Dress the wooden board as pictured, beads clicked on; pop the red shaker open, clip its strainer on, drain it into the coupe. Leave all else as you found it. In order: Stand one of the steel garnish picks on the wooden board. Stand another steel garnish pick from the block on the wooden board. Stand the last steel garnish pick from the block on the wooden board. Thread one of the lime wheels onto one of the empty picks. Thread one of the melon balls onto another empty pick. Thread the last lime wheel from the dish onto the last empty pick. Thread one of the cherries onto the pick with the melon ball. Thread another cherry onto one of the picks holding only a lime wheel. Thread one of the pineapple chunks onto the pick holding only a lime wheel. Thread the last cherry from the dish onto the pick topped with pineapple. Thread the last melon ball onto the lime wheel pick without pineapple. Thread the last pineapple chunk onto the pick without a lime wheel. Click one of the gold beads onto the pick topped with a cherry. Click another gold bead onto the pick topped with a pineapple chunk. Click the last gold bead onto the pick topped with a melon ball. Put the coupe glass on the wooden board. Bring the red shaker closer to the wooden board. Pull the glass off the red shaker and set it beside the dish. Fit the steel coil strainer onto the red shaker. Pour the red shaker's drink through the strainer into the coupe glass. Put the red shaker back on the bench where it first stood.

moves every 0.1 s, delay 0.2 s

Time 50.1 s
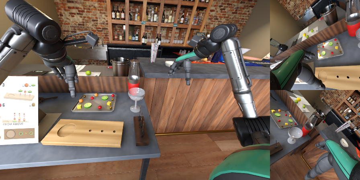C530 R554544361499600501458499591096t515488623i521606624m504606625r487607622l472604602e597562298 L441547334500600500542501409096t515512623i521394624m504394625r487393622l472396602e409553262 E474524

hold
R500498499 L500498500
R500493499e502493498 L500493499e504496500
R501487499e503485497 L500487499e506492499
R501481499e503479495 L501481498e507485497
R500478499e502476495 L501478498e507481496
R500473499501500500500e502472496 L500473499501500500500e507477497
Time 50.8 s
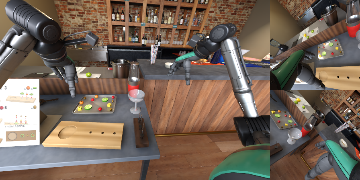C529 R553544362499600501458499591096t515488623i521606624m504606625r487607622l472604602e597561299 L441546335500600500542500409096t515512623i521394624m504394625r487393622l472396602e410554264 E474524

R500472499e502472498 L500473500e507477498
R500476500e501475498 L500476500e506478498
R500479501e501477497 L500479501e505479497
R500480501e501477497 L500480501e504479497
R500481500e501478497 L500481500e504480497
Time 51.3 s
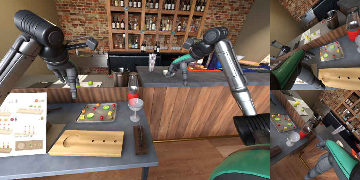C527 R551543366499600501458499591096t515488623i521606624m504606625r487607622l472604602e595560302 L439546339500600501542501409096t515512623i521394624m504394625r487393622l472396602e411555266 E474524

R500480500e501478497 L500480499e504480497
R499478500e500477498 L500479500e504479498
R499478500e500477499 L500479500e504479498
R500481500e501479498 L500481500e504481498
R500481500e501479498 L500480500e504481498
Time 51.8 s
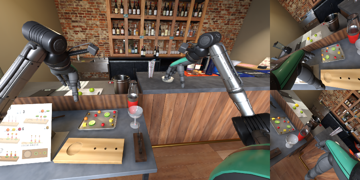C525 R550545369500600501458499591096t515488623i521606624m504606625r487607622l472604602e594560304 L437547342500600501542501409096t515512623i521394624m504394625r487393622l472396602e412556268 E474524

R500480500e501478498 L500480500e504480499
R500478500e500477499 L500479500e504480499
R500479500e500477499 L499480500e504480499
R499479500e501477499 L499479500e504480499
R499480500499500500500e501478499 L500480500499500500500e504480500
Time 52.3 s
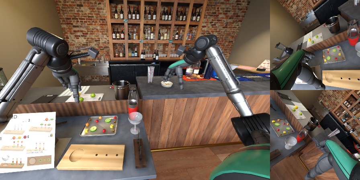C525 R549545371500600501458499591096t515488623i521606624m504606625r487607622l472604602e594561304 L436548344500600501542501409096t515512623i521394624m504394625r487393622l472396602e413558269 E474524

R500481500e501479499 L500481500e504482500
R500483501e501481498 L500484500e504485500
R500487501e502484496 L500488500e503489499
R500493500e502491497 L500493500e503495499
Re502497498 Le503499500
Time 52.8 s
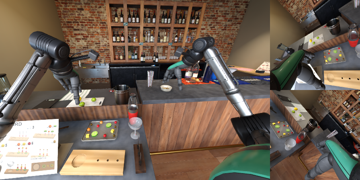C524 R548547372499600500458499591096t515488623i521606624m504606625r487607622l472604602e594561305 L436550345500600500542500409096t515512623i521394624m504394625r487393622l472396602e415560270 E474524

hold
hold
hold
hold
E507505
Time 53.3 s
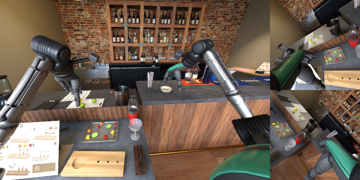C524 R548548372499600500458499591096t515488623i521606624m504606625r487607622l472604602e594561304 L436551345500600500542500409096t515512623i521394624m504394625r487393622l472396602e416561270 E474524

E529520
E559541
E584558
E590562
E573550
hold
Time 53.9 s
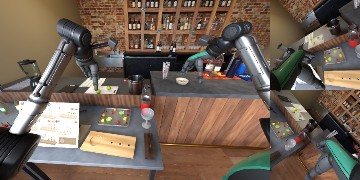C532 R575545361500600501476499597096t515488623i521606624m504606625r487607622l472604602e607558285 L460548355500600500524500403096t515512623i521394624m504394625r487393622l472396602e426558285 E485532

hold
hold
hold
hold
hold
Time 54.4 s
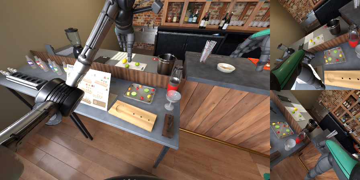C542 R606541339500600501501499600096t515488623i521606624m504606625r487607622l472604602e618554257 L493544362500600500499500400096t515512623i521394624m504394625r487393622l472396602e442554303 E500542

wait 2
Ri498500500m500488501r500494501l500499500
Ri496500500m500457488r500467498l502482507
Ri495500500m502442464r502439474l505451500
Rm502457455r502445453l507438474
Ri498500500m502481466r504470452l505457454
Rr502493474l503486462
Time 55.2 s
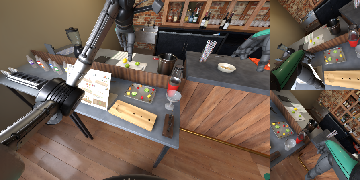C542 R606541338500600501501499600081t515488623i517606624m504562612r486569617l473582609e618554257 L493544362500600500499500400096t515512623i521394624m504394625r487393622l472396602e442554303 E500542

Rm500498493r500499492l501500481
Rm500500495r500500495l501501493
Rm500500497r500501495 L499496498
L497489495501500501500e493489503
L492483489501501503500e480479504
